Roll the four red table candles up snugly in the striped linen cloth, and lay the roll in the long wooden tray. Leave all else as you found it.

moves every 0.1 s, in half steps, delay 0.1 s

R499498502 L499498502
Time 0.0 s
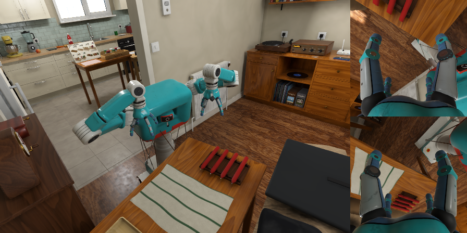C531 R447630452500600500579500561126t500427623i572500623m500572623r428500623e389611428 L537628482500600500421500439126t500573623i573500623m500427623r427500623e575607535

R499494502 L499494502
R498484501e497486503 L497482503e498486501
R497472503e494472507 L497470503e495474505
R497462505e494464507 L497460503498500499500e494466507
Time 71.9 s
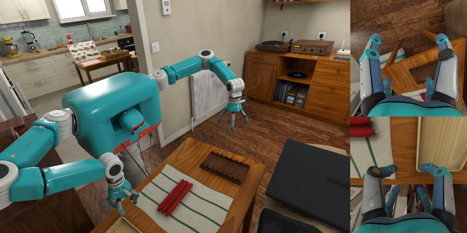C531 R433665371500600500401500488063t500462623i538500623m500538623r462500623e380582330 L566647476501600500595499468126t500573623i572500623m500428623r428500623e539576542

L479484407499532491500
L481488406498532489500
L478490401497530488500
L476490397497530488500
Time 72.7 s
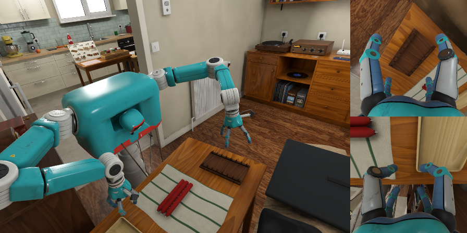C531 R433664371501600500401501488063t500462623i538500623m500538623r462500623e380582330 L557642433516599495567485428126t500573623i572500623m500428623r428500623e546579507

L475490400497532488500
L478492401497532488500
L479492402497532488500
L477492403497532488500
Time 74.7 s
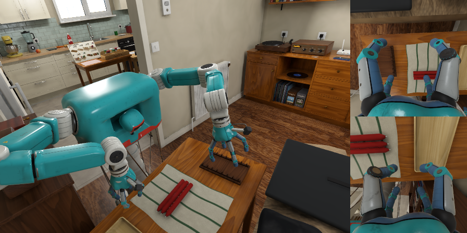C531 R443643364500600500400500492063t500462623i538500623m500538623r462500623e381569333 L537621385521596483508481402110t500562623i562500623m500438623r438500623e531572467

R540406489 L471418544509504511500t500494500i492500500m500511500r509500500
R544408498500502500500 L471420544509504511500t500495500i489500500m500511500r511500500
R552408507 L471420544509502511500t500494500i488500500r508500500
R557408511 L472418546511502510500t500494500i489500500m500505500r511500500
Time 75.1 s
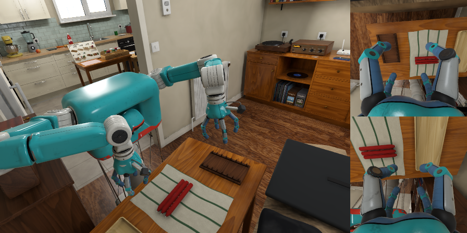C531 R454620361500600500400500495063t500462623i538500623m500538623r462500623e386561336 L530602396511599490507489401088t500552623i551500623m500451623r450500623e531563472

R557410511e554460530 L472418546512502511500t500493500m500508500e486448518
R557412511 L470420547510504512500t500493500i494500500m500511500r510500500e480432524
R557414511 L473424543509502511500t500492500i495500500m500505500r505500500e475432528
R555412513 L482452528t500495500i495500500m500505500r505500500e484460515
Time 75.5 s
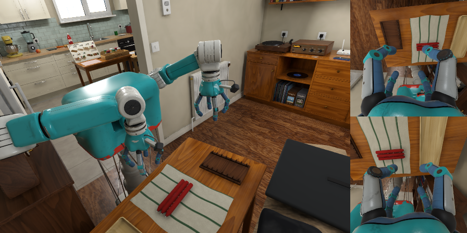C531 R466600363500600500400500495063t500462623i538500623m500538623r462500623e397553342 L524585406503600498505497400070t500543623i541500623m500460623r460500623e529552477

R553410514 Lt500495500i495500500m500504500e494488506
R555408513 Lt500498500i498500500m500503500
R550414511 Lt500493499i491500498m500510498r509500498
R529446508 Lt500497499i496500499m500504499r503500499
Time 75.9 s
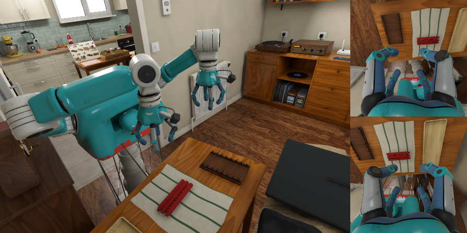C531 R477584365500600500400500495063t500462623i538500623m500538623r462500623e410546352 L522579410500600500505500400060t500537623i536500623m500464623r464500623e526546479

Lt500499500i501500500m500499500r499500500
R499498498 Li503500501
hold
hold
